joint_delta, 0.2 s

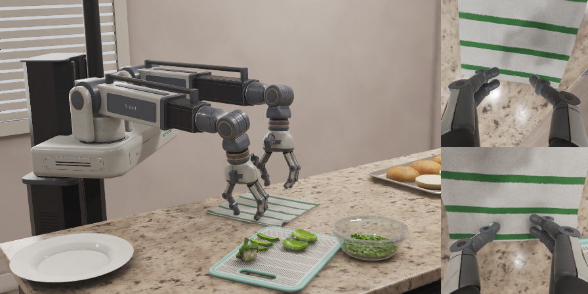R joints 25 86 75 10 -85 -8, 523 -340 934, 9 15 -98, 95 -31 5, 49, tips 0 -33 146, 12 33 147, -12 34 147. L joints -30 90 187 9 -85 12, 579 -174 967, 0 -17 -98, -95 30 -6, 49, tips 0 34 145, 12 -32 146, -12 -33 147. Torso joints 700. Camera 857 -1912 1503, -24 94 -24, 97 24 -3

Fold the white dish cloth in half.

R506498497499499495501t500499500i500500500m500500500 L494500496500499501499t500500500i500500500m500500500
